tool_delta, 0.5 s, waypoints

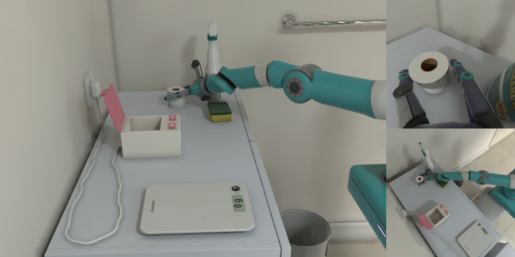R -45 480 1379, -59 39 71, 76 -4 65, 71, tips 0 -77 114, 10 6 130, -10 10 131. Camera 1320, -1 41 91, 100 3 0

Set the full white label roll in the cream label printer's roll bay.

R500500500500500500469t500539508i500500500m500500500
